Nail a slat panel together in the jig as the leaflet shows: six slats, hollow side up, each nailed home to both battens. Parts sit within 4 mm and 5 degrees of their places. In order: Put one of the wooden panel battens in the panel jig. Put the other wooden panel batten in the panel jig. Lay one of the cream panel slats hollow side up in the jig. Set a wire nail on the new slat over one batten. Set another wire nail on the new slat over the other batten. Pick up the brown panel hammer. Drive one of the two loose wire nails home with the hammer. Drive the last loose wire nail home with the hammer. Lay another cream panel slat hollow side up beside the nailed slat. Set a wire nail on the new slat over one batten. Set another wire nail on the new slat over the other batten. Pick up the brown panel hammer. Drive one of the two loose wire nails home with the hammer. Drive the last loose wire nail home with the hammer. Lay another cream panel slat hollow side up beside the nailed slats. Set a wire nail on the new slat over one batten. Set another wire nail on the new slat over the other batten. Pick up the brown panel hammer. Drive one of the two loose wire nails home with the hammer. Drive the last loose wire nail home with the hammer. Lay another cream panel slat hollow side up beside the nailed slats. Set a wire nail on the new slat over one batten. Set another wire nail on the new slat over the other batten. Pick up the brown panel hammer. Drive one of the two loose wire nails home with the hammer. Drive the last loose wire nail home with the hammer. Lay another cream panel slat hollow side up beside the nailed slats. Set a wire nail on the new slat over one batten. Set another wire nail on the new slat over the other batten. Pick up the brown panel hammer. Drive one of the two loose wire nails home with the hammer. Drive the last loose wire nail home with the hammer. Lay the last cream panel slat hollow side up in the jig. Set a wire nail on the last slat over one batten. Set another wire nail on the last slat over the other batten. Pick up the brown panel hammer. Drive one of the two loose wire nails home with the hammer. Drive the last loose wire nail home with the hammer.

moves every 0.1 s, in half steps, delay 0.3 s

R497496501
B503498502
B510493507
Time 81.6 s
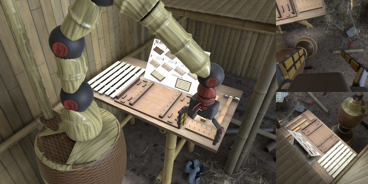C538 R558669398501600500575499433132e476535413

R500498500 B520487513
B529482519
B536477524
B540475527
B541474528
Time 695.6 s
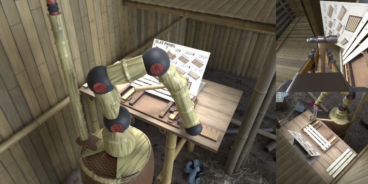C538 R555685503485480597500598520023e515607434

R496710529450500493500
R499552507490500499500e511522502
R499358480530502505500
R495448490503502500500
R488630514468500493500
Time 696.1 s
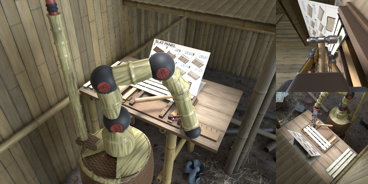C538 R554711508484502599504600499024e521613436

R499546507496498502500
R505362483533500505500
R498448490506500500500
R488628514470500495500
R496542507496500502500
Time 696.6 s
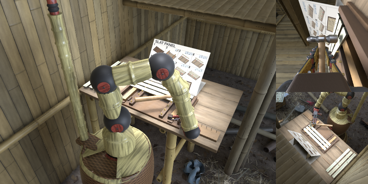C538 R555703507486497599501600503023e520613436

R503362484533500505500e457464491
R498448490503500500500
R487628512468498493500
R498542506497500500500
R505360483533500505500
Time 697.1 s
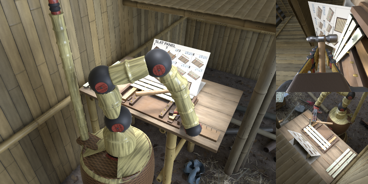C538 R555697506486493599501600507023e516609435

R498448490503500500500
R487628512468498493500
R496542507499500501500
R504336480539500508500e447458491
R498312472533500505500
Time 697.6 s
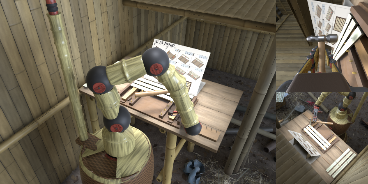C538 R553703506485500599504600500023e515607435

R488412484517498499500
hold
hold
hold
R494494498501500499500
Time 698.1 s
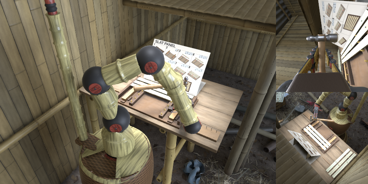C538 R553685503485485598500599515023e511605434

hold
hold
hold
hold
hold
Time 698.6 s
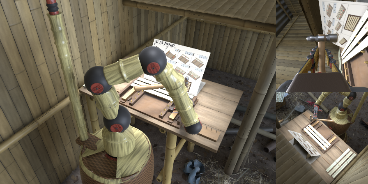C538 R554685504485484598500599516023e512606434

R496496502
R496520507494500498500
R497634521467502495500
R497712527450502493500
R498552506489502501500
R499356480529502504500
R497450492504500501500
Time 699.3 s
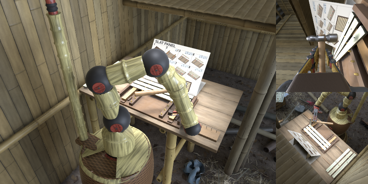C538 R554696506485494599502600507023e515609435

R491630513471498493500
R499542507499498501500
R505360483533500505500
R498448490503500503500
R487626512468500493500
